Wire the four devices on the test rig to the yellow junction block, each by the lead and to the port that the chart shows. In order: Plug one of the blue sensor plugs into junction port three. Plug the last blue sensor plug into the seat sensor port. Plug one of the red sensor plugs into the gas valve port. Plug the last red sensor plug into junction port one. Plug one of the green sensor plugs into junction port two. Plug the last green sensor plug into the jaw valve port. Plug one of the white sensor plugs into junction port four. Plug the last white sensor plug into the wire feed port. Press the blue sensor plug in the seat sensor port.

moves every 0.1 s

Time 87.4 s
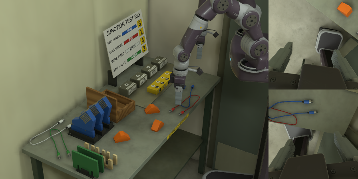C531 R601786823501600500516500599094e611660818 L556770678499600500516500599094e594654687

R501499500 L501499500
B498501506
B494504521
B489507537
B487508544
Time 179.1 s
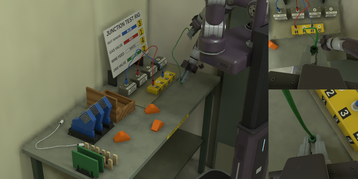C531 R577835826455582465439500579015e623725825 L583746806462583542574500567015e600637749

R499486504500504501500 L497503500500499500500
R496473510499509502500 L493507501501498501500
R492469523499513501500 L489511502501496501500
R488470536499515501500 L485513503501494501500
R484474544499515501500 L482515503500492501500
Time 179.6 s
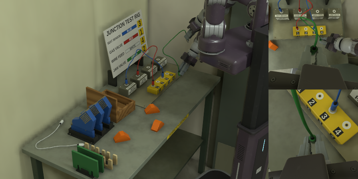C531 R574825833449581472452500588015e624714828 L579750807460582540571500571015e599642753

R482479547500515502500 L481515503500491500500
R481481547500515502500 L480515503500490500500
R480481546500515502500 L479515503501490500500
R479479545500515502500 L478516503501490501500
R478478544500516503500 L476519505501490502500
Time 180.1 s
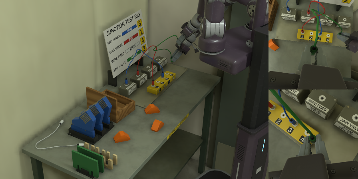C531 R564814858441580486478500597015e624712835 L568759810453582533557500582015e595650762

R477476543500517504500 L473522508502489503500
R477474541501517504500 L471526511503489505500
R478472537501517505500 L470530514504490507500
R479472531501517505500 L471533516504491508500
R481474525501516505500 L472536516505493510500
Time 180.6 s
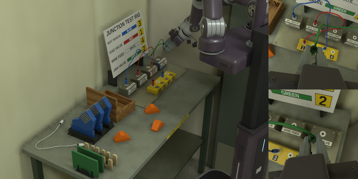C531 R551801881434575506509500600015e621710838 L552774817441577525540501592015e589669774

R484477519501516505500 L475538517505494511500
R488483513502514505500 L480537515505496511500
R492489508502512504500 L485535511505497510500
R496495503501510503500 L491528506504499508500e500540511
R499499500501507501500 L496520502502499505500
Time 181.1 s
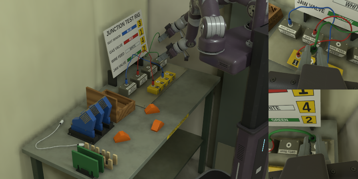C531 R544793890432569525534500594014e619708834 L541794825426563523530501595015e588696783

R500500499 L500510500501500502500
R500498499500501500500
hold
hold
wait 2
R500499498
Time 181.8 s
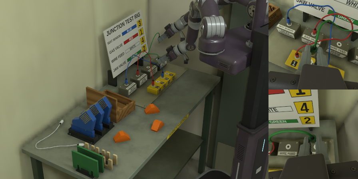C531 R544793890433569528539500592014e619709834 L540798825424560524530500595015e588699784

R500498498
R500498498
hold
hold
R500500498 L500501499
R500506498e499508501 L500507499e499510499
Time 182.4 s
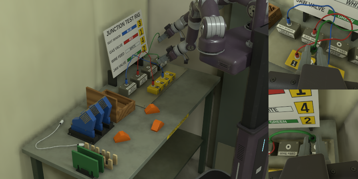C531 R544793890433569528539500592014e619709834 L540798826424560524530500595015e588700784

R501515498e499516501 L500515498e499518498
R501523498e500524501 L500522498e499524499
R500526499e500528501 L500526499e499528501
R500525499e500527501 L500526499e499527501
R501521499e500524500 L500522499e499524500
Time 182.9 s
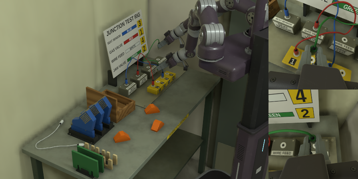C531 R544806890433569528538500592014e619721834 L540810826424560524530500595015e588712783

R501520498e500522500 L500520498e499522500
R501518498e499520501 L500518498e500521500
R501513498e499515501 L500513498e500516500
Re500507501 L500505499
R500500498e499503501 Le500503500
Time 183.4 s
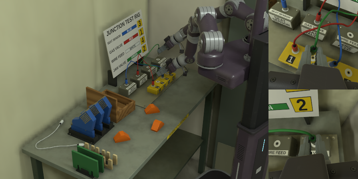C531 R544814890433569528539500592014e619729834 L540818825424560524530500595015e588720783

Re499501501
hold
hold
R500507498501500501500 L502507502
R499514498 L504514505501500501500
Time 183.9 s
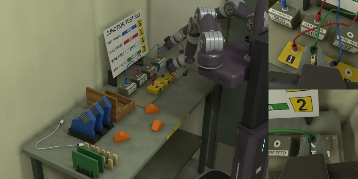C531 R544815890433569528539500592014e619731834 L540819826424560524530500595015e588722783

R499515498 L503515504
R500511498 L502511502
R501506498 L501505499
hold
L500499498
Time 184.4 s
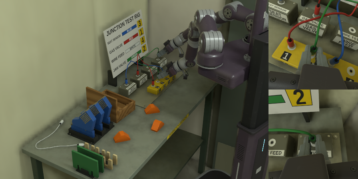C531 R544821889433568528539500592014e619737833 L541825827424560524530500595015e589728783

hold
hold
R500500498 L499500500
R500501498 L499501499
R500503498 L500503499
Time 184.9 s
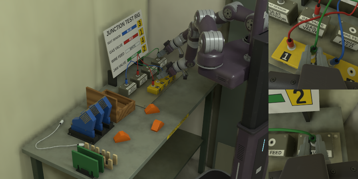C531 R543821889433568528539500592014e619737833 L541825827424560524530500595015e589728783

R500504499 L500505498
R501506499 L500506499
R501505498 L500506499
R501504498 L501505499
hold
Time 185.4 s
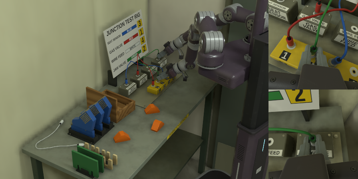C531 R543823889432568529539499592014e619741833 L541827827423559524530500595015e589731783

R500503498
hold
hold
L500503499
R501503499 L500504499
R501505499 L501506499
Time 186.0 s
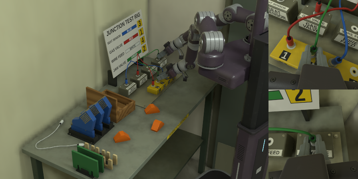C531 R543823889432568529538500592014e619741833 L541828827423558524530500595015e589732783

R501507498 L501508499
R501508498 L501509499
R501509498 L501509499
R501509498 L501507499
R501509498 L501507499
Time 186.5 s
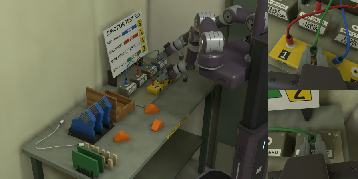C531 R543825889432567529539499592014e619743833 L541829827422558525530500595015e589734783

R501507498 L501508499
R502508498 L501509499
hold
hold
R501505498 L501506499
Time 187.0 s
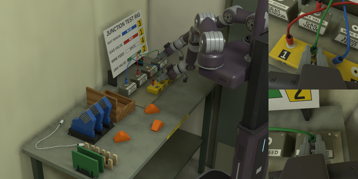C531 R543825889432567529539499592014e620744833 L541829827422557525530500595015e589734783

R501502498 L500503499
R501499498 L500501499
R501498499 L500499499
R501497499
hold
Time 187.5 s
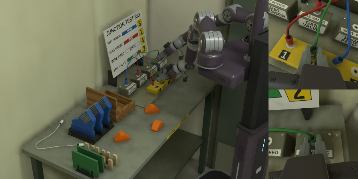C531 R543825889433568528539500592014e619742833 L541829827423560524530500595015e589732783

hold
hold
hold
hold
hold
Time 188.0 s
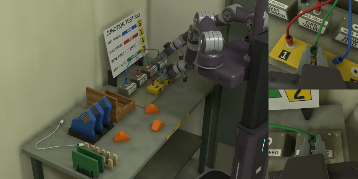C531 R543825889433569528539500592014e619741833 L541829827424560524530500595015e589732783

hold
hold
hold
hold
R501497498500500500521 L501499499500500500521
hold
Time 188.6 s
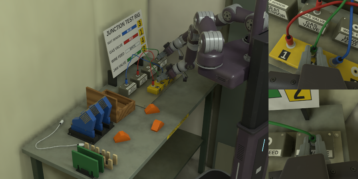C531 R543824890433569528539500592026e619741833 L541829827424560524530500595015e589732783

hold
hold
R504495497 L503496498
R512485493 L510487496
R522473490 L518478493
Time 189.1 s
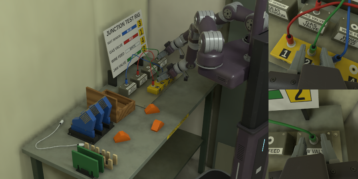C531 R545822889433569528539500592035e621737832 L543827827424560524530500595036e590729783

R531464486 L524471491
R535460484 L527468490
R534459483 L528467490
R533460484499499499500 L525466490500499499500
R532460485498498497500 L521464489499498497500
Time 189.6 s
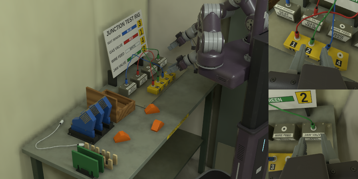C531 R563801881433568529539499592035e633714825 L557810822424560525531499595036e600712781

R529465486497497494500 L513464486498496494500
R524475487496496490500 L501466483496493489500
R521485489495495488500 L492471481496491485500
R519492490495495487500 L488475479496491483500
R519496490495497488524 L487477477496491483525
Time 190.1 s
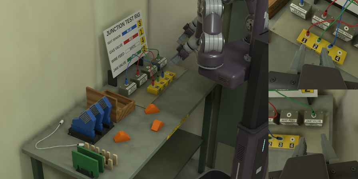C531 R576789876443580519532500595035e636693825 L558793814437576514520499598036e595688775

R519498489496498489500 L487478474497491483500
R521500488497499490500 L488480471497491483500
R522503487497500490500 L489482468498491483500
R523505486497501491500 L489484464498491482500
R525508484497503492500 L489485460498492482500
